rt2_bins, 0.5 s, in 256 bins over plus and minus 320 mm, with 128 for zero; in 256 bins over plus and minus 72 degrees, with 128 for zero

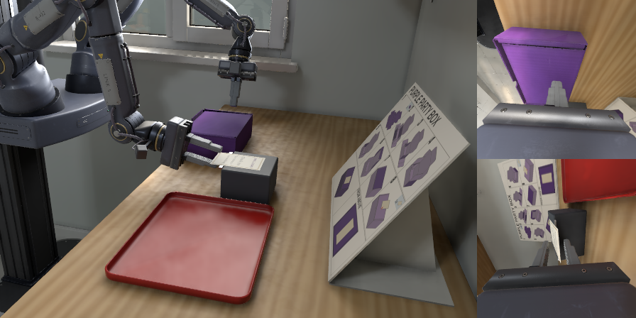R 617 -239 80, 98 1 -21, -21 0 -98, 30. L 576 92 124, 1 -37 -93, 100 0 1, 0. Base. Camera 865 -1086 437, -20 90 -38, 97 24 5

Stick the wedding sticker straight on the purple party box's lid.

0 129 128 128 128 127 128 255 128 128 128 128 128 128 255 128 128 128
